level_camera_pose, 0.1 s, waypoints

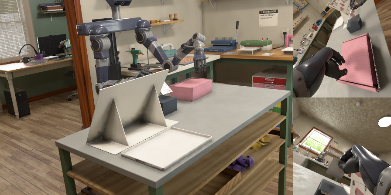R 22 368 1660, 82 32 -48, 24 -95 -22, 0, tips 16 43 123, 20 54 125, 4 53 125, -12 53 121, -28 51 109. L 289 396 1916, 1 100 -9, 20 9 98, 19, tips 15 -29 125, 21 -63 126, 4 -63 126, -12 -61 122, -27 -65 110. Base. Camera 1385, -2 27 96, 100 9 0
R506592665582532452524405478000t500500500i500500500m500500500r500500500l500500500 L572599729501600491520509598019t500500500i500500500m500500500r500500500l500500500 B500500500

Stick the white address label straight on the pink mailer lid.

R520592680583529452522404480001t501511495i500490495m500496498l500501500 L582600732498600497549503587005t500491500i500507500m500506500r500503500l500506500
